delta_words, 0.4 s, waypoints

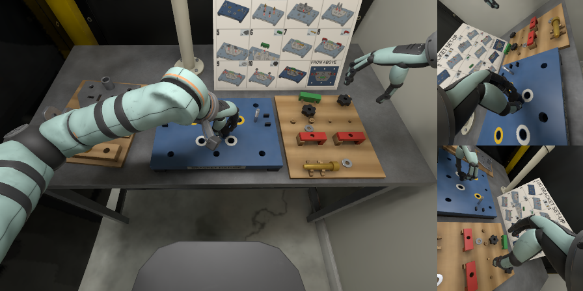R 315 316 323, 1 100 0, -64 1 76, 60, tips 13 3 104, 18 76 105, 3 76 105. L 15 416 285, -1 100 0, -71 -1 -70, 20, tips 14 -23 104, 20 -55 105, 5 -55 105. Base. Head 0 50. Camera 509, 0 87 50, 100 0 0

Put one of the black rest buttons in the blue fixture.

R left 1 close 1t500500500i500500500m500500500 L right 20 down 13 away 1 tipaway 0 close 15t501490498i499504499m501504499 B500500500
